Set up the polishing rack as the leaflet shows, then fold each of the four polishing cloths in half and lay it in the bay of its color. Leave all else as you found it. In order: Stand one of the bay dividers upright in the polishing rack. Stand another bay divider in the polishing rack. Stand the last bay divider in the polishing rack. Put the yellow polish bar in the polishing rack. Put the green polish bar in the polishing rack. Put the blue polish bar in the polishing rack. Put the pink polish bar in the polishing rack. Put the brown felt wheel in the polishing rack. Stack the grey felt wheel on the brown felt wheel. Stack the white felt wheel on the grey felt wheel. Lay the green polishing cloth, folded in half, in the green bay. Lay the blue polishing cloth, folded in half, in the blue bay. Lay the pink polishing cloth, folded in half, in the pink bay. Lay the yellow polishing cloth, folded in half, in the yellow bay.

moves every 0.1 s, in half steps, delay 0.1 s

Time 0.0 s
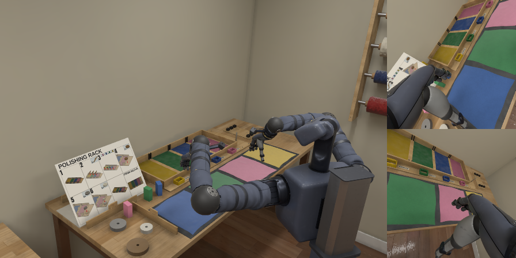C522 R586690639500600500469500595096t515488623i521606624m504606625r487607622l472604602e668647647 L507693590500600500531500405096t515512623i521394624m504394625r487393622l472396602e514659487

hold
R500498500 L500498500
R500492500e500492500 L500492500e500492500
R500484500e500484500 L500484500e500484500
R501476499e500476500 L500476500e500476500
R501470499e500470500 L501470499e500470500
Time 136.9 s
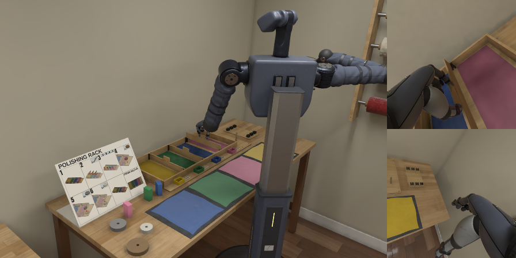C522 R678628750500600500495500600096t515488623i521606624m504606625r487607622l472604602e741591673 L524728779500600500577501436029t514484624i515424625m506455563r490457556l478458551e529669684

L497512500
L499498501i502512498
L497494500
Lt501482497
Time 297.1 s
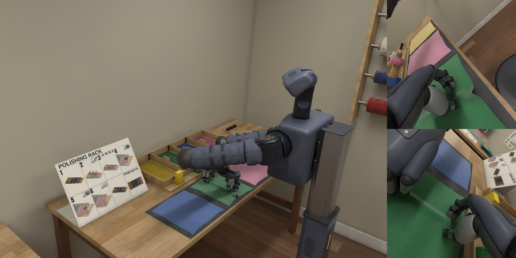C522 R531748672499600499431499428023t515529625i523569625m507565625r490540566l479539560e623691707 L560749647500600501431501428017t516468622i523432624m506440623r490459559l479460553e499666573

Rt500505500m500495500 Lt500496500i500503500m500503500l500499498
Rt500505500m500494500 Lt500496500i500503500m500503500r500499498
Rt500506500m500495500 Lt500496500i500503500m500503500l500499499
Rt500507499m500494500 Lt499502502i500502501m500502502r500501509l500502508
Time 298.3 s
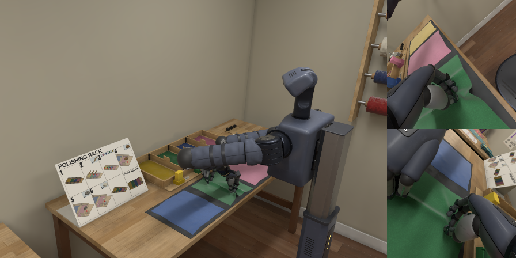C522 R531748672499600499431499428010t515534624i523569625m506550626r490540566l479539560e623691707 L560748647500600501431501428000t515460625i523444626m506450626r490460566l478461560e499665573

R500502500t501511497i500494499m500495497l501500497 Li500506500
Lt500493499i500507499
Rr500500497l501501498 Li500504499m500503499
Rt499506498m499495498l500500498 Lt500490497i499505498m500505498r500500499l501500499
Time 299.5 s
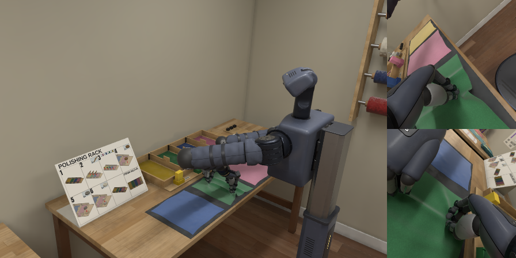C522 R531749672499600499431499428000t517545622i523561624m506545624r490541557l478541551e623692707 L560749646500600501431501428000t515457625i524451625m506454625r491460559l480461554e499665573

Ri500499500 Ll500500498
R501498501t499498501i500502501m500503500r500501501l500500501 L501500501t501491497i499501499m500499498l500499500
R501494501500498500500t499485502i500508501m501517502r500498503 L503496503500498500500t500508500i502488501m501484501r500500502l500500503
R504490504t498474503i500513501m501525503r500499505l501497506 L506492505500496500500t500521500i500477501m501477501r500499505l500500506
R505490507501496499500t498475502i500512501m501527502r500499508l500498505 L507492507500496500500t500526499i500478500m501476501r500500505
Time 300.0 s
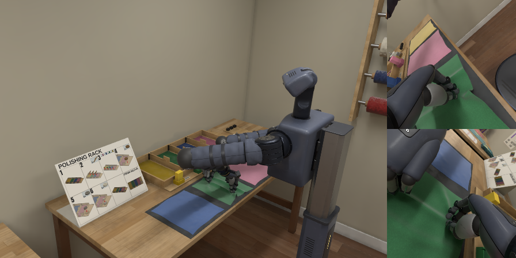C522 R531748673499600499431499427005t516539623i523565625m506553625r490541558l478541552e624691707 L560748647500600500431500427000t516458625i525445626m507446625r490460559l479461554e499666573

R505492507t499484501m500517500l500499503 L506494508500496500500i499484499m499484499l500500504
R504494504500498500500i500503500l500500502 L506496508t500510499i499493499m499492499r500500502
R503498503500498500500r500500502 L503498505500498500500r500500502
R501500501 Lr500500502
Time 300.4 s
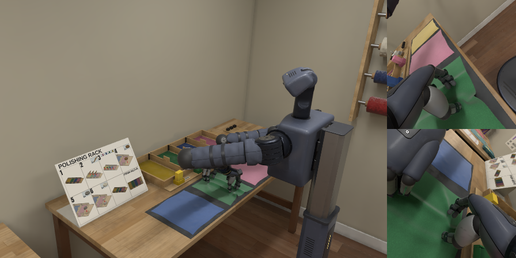C522 R532746674499600500433500426041t515519625i523575626m507575626r490540565l478540557e624690708 L562747648500600500433500426040t515481624i524426625m507426625r490460564l478461559e500666574

Rl500500502
hold
Rl501500501
R500502500l501500501 L500502500
R500506500 L500504500
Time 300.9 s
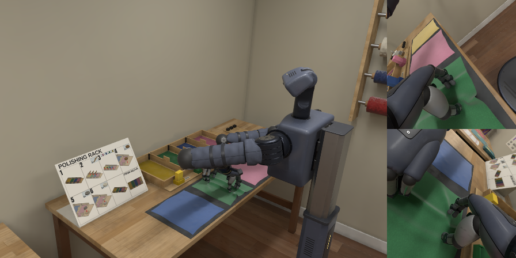C522 R533746674500600500433500426042t515518625i523575625m507576625r490540566l479539559e624690708 L562747649500600500433500425042t515482624i524425625m506425625r490460566l478461559e500666574

R501508499 L501508499
R501508499 L501508499
R500508500 L500506500
R500508500 L500506500
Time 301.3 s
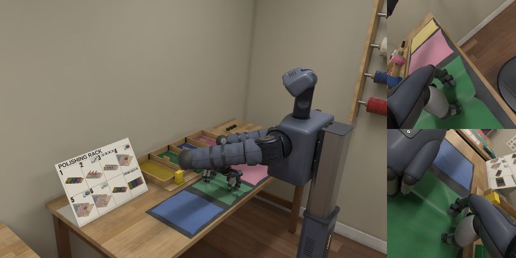C522 R533748674500600500433500426042t515518625i523575625m507576625r490540566l479539560e624691707 L562748649500600500433500425042t515482624i524425625m506425625r490460566l478461559e500667574

R500508500 L500508500
R500508500 L500510500
R500510500 Lt500499500
L500508500
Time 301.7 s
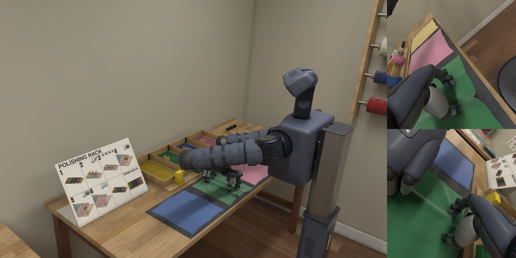C522 R533749674499600500433500426042t515517625i523575625m506575625r490540566l479539560e624691707 L562749649500600501433501425043t515483624i523425625m506425625r490460566l478461559e500668574

hold
Rt501502500 Lt500498500
hold
Ri501501500 Li501498500
Rt501504500i501498500m500498500 Lt500496500i500501500m500502500
Rt500506500i500495500m500495500 Lt500494500i500504500m500504500
R501508501 Lm500505500
Rt500501500i500495500m500495500 Li500504500m500505500
Ri500495500m500495500 L499506499t500499500i500505500m500505500
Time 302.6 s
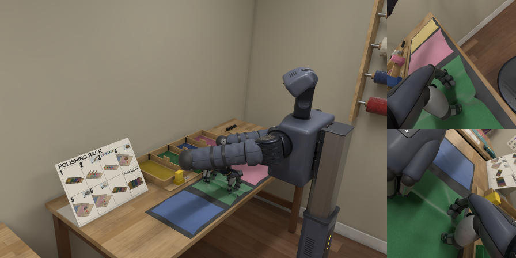C522 R533749674500600500433500426038t514518625i524571625m506571625r490540566l479539560e623691707 L562749649500600501433500425040t515483625i524426625m506429625r490460566l478461559e500668574

Ri500495500m500495500 Lm500505500
Ri500494500m500495500 L499508499i500506500m500505500
Ri500493500m500495500 Li500502499m500505500
R503510503i500495500m500495500 Lm500505500
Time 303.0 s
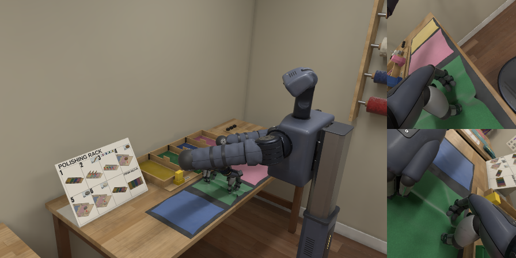C522 R532748674499600500433499426035t515517625i524569626m506565625r490540566l479539560e623691707 L562749649500600501433501425037t515483625i524428626m506435625r490460566l478461559e500668574

Ri499498499m500495500 Lm500505500
Rm500495500 Li500499500m500505500
Rm500495500 Lm500505500
Rm500495500 Lm500505500
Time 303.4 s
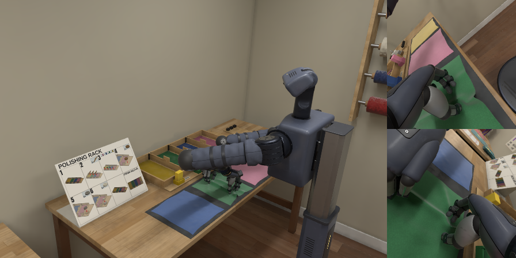C522 R532749673499600500433499426030t514518625i524568626m506559625r490540566l479539560e624691707 L562749649500600501433500425033t515482625i524429625m506440625r490460566l478461559e500668574

Ri500499500m500495500 Lm500505500
Rm500494500 Lt500494499i500501500m500502499
Rt501505500i500499500m500498499 Lt501484497i499506499m499506497r500500499l500500499
Rt501516498i500494499m499494497r500500498l500500498 Lt502475494i499511498m499510495r500500497l501500497
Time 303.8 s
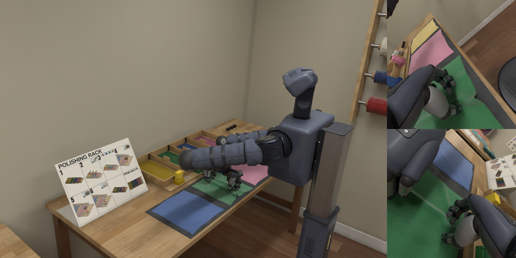C522 R532748673499600500433499425028t514518625i523567626m507555626r490540566l479539560e623691707 L562749649500600501433501426032t515482624i524428625m507442625r490460566l478461559e500668574

R504512504t502525494i499489497m499490494r500500497 L500508500t503472492i499512497m499511494
Rt503529492i498486496m499488494l501500497 L499508499t502481494i499513497m500509496r500500497
R499510499t503527492i498489497m499491496r500500497l501500497 Lt501489497i499511498m500506498r500500497l501499498
Ri499493498m499493498r500500497 L496506496m499507498l501499498
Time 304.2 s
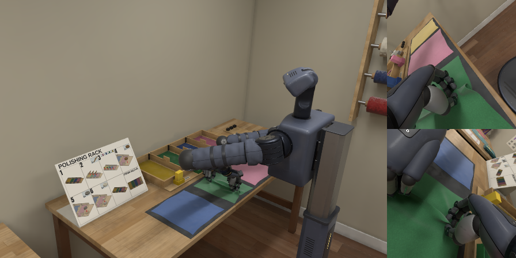C522 R533749674500600500433500426000t516536621i522556623m506547622r490540563l479539557e624691707 L562749649500600501433501426000t517459620i523438623m506450622r490460562l479461556e500668574

R500504500t501515495i500494498l500500498 Lt500490497i499508498m499509497r500500497l500500498
Rt501515495i500494498m500492497r500500497l500500498 L497508497t500489496i499509497m499510496r500499497l500500498
Rt501516494i499493498m500491496l500500498 Lt500488496i499510498m499511496l500500498
Rt501516494i499492498r500501497l500501498 Lr500499498l500499498
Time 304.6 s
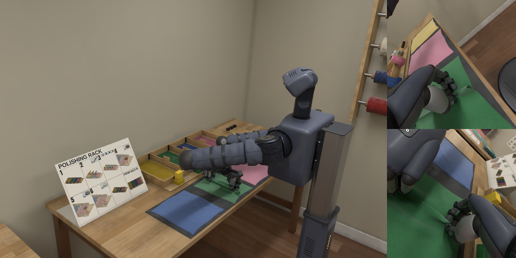C522 R533749674499600500433499426000t517537622i523555623m505546623r490540560l479540554e624691707 L562749649500600501433501425000t518459621i523440624m508452624r490459559l479460553e500668574

Rt501517494m500490496l500501498 Lt499486495i499510498m497511495r500499498l500499498
Rt501518493i499492497m499489495r500501498l500501498 Lt499484494i498511497m497513494
R500506500t501519493i498491497r500501498 Ll500499499
Rt501520493l500501499 Lr499499499l500499499
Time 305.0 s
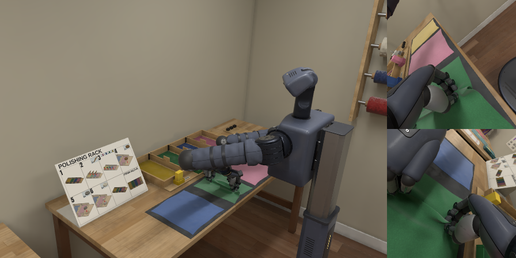C522 R533749674499600500433499426000t517537622i523554624m506545624r490541557l479541552e624691707 L562749649501600501433501425000t518459622i522443624m506454625r490459557l478459552e500668574

Rr500501499 Lt500484493i499509496
Rt501520492r499501499 Lr500499499
Rt501521492i499490496 Li499509497
Rr499502499 Lr500499500
hold
Lt500483493
hold
R500506500 L497508497
R500502500 L498502496i499510496
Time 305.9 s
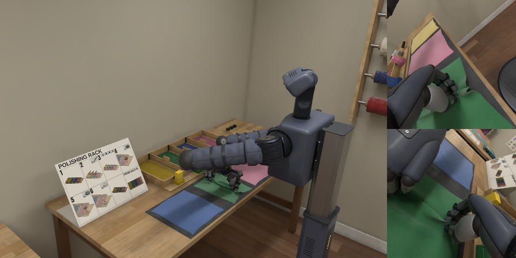C522 R533749674499600500433499426000t517537623i523551624m506545624r489543556l478542551e624691707 L562749649500600501433501425000t518459622i523443624m505454625r490457556l478458551e500668575

R499496501 L498496496
R499488501 L498490496
R499480501 L500484497
R499476501 L503478500i498508497
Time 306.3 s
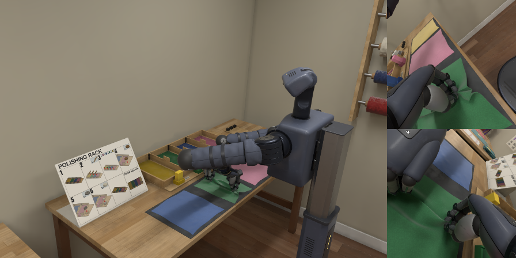C522 R533746674500600500433500425000t518538623i523552624m506545624r489543556l478542551e624690708 L562747648500600501433500426000t518459622i523445624m505454625r490457556l478458551e500667574

R500476500 L503474500
R500474500 L500472500
R499470501 L500472500t500482492
R499466501 L499472501
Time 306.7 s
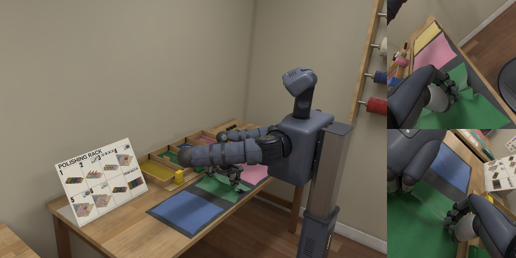C522 R532740674500600500433500426000t518538623i523552624m506545624r489543556l478542551e624688709 L562741649500600501433500425000t518459622i523445624m505454625r490457556l478458551e499663573

R499466501 L501472501
R499470501 L503470500
R500472503 L501470499
R499472501 L501474499
